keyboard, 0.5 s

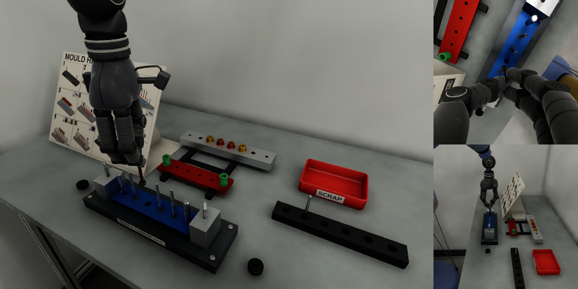R -160 264 381, 0 100 0, -6 0 -100, 0, tips 0 -9 177, 15 10 179, -15 5 178. Base. Camera 435, 0 54 84, 100 1 0

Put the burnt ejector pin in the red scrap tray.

> d43 r2 w39 e2
